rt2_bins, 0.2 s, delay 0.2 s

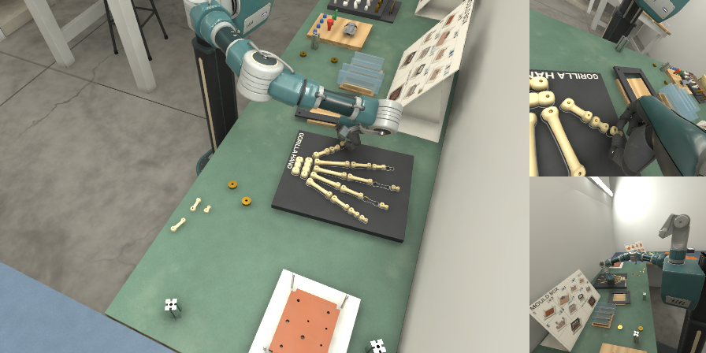R 561 -132 29, 0 -1 -100, -88 47 -1, 0, tips 17 35 106, 19 56 108, 6 44 67, -10 41 59, -21 40 54. Base. Camera 845 -866 877, -38 47 -80, 79 62 -1

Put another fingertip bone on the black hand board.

0 128 129 126 128 128 128 255 128 128 128 128 128 128 128 128 128 128 128 128 128 128 128 128 128 128
